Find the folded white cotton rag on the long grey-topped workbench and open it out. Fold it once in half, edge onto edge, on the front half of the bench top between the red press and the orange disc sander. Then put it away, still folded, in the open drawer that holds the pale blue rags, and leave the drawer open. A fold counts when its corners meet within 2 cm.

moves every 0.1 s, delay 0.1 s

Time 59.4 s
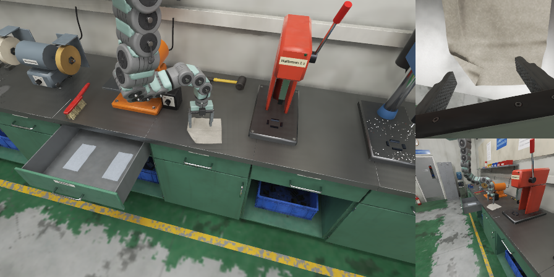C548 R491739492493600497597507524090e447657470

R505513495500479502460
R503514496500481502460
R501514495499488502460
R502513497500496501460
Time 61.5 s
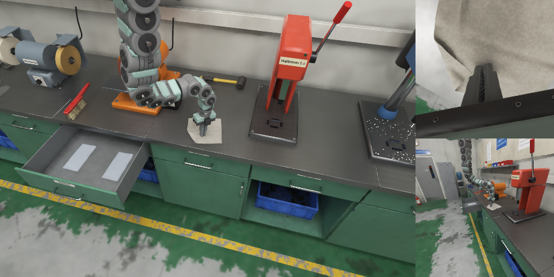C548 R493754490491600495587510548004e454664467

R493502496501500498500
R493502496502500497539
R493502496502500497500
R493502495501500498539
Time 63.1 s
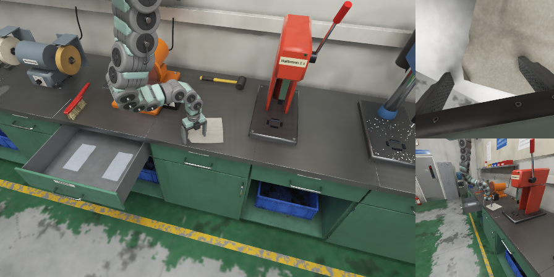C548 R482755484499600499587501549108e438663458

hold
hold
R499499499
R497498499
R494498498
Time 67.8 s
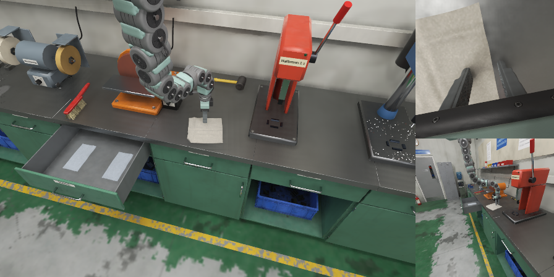C548 R496754523500600500501500600043e468664479

R501501500501500500497
hold
R501501499500500500493
R501501499
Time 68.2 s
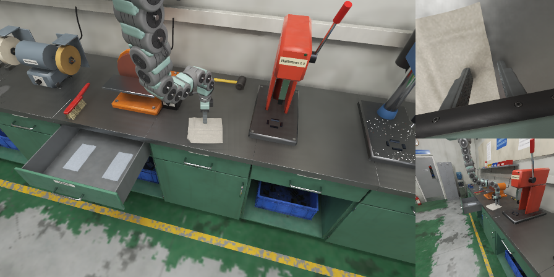C548 R496755523500600500501500600037e468665478

R500500498500500500496
R500501497
R500501498500500500496
R500501497
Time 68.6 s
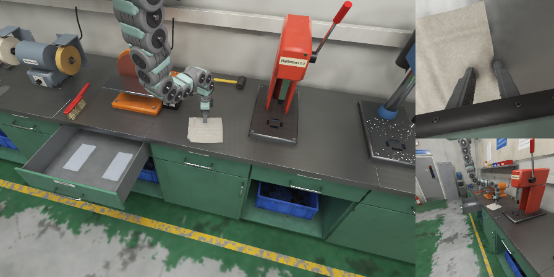C548 R497755522500600500501500600028e468665478

R500501497500500500496
R500501497
R500501498500500500495
R500501497
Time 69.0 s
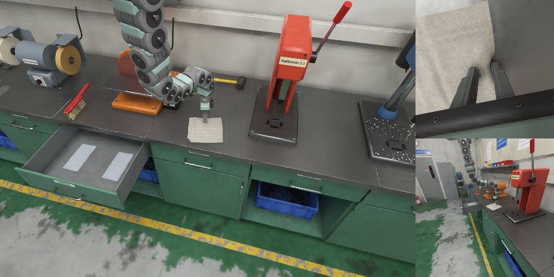C548 R497755521500600500501500600020e467665477

R500501497500500500494
R500501496
R499501496500500500495
R499501495
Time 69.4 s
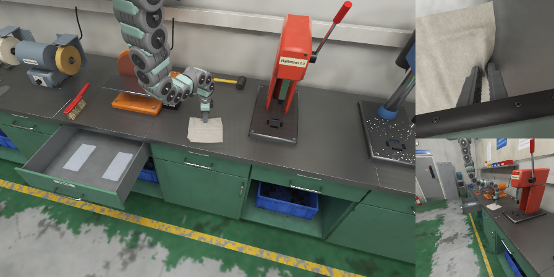C548 R497755520500600500501500600006e467665476

R499501496500500500495
R500501495
R499502496
hold
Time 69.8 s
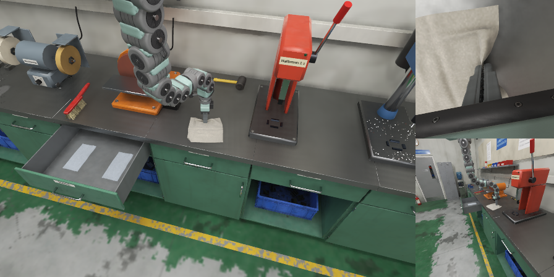C548 R497755518500600500501500600003e467666474

hold
hold
R499489495502500500500
R499477490505500500500
R500475485510500500500
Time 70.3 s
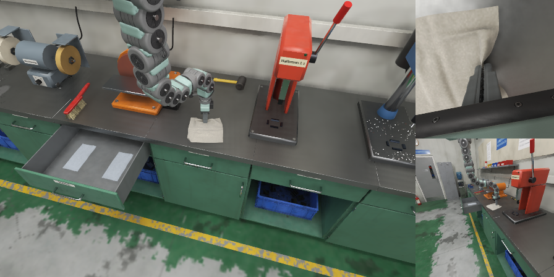C548 R496751517501600503501497600003e464665469

R501479484515500500500
R500484479517500500500
R499487476517500500500
R499491474518500500500
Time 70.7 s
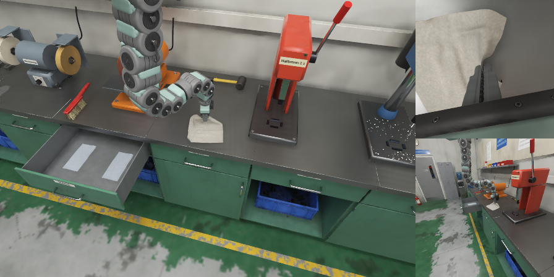C548 R497743510501598520501480598003e460666454

R498496473518500500500
R498502474518500499500
R498508476517500499500e494502446
R497512477515500500500e506500443
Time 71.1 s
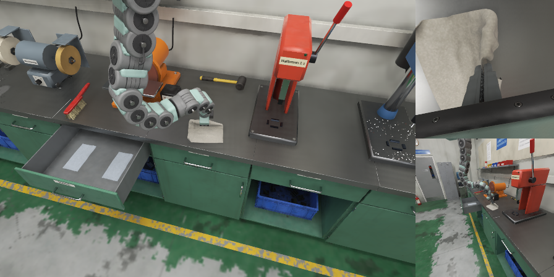C548 R496741499501590544500456590003e452666433

R500514477513500499500e513497447
R500519479509501499500e516497457
R502522481505501499522e516498470
R502514489e510499485
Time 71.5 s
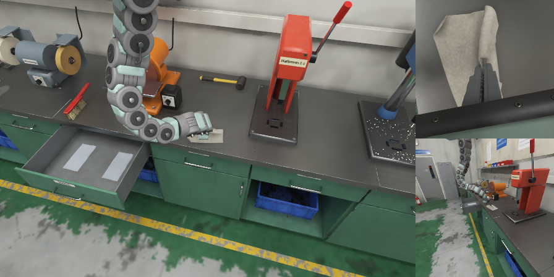C548 R495748490500580560500440580003e457666412

R501505496
hold
hold
hold
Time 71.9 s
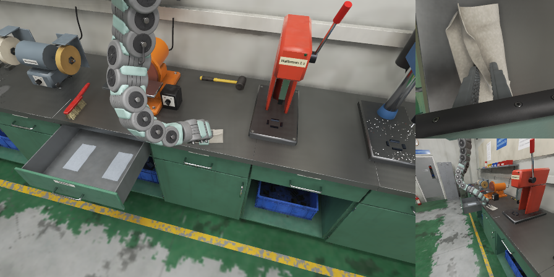C548 R496751487501579562500438579024e460666408

R499501499498500500500
R497494500490499501500
R497487502482499501500
R502484506477500500500
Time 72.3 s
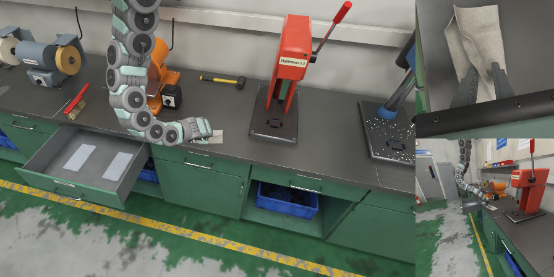C548 R495749487500584554500446584025e460664412

R503487506475501500491
R504491510475500501500
R503495512475500501484
R503498515475500501500
